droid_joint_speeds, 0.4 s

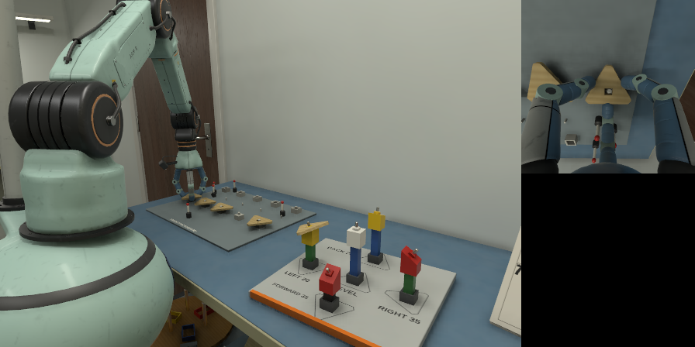R joints -41 47 93 -4 38 -16, 406 362 31, -1 0 -100, 50 87 -1, 39, tips 0 -27 147, 24 14 147, -24 13 147. Torso joints 322. Base. Camera -153 -591 348, 66 72 -23, 73 -68 -4

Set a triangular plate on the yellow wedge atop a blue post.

[0.00, -0.04, 0.01, 0.00, 0.03, 0.00, 0.83, 0.000, 0.000, 0.000, -0.003, 0.000, 0.000, 0.003, -0.001, 0.000, 0.000, 0.000, 0.000, 0.000]
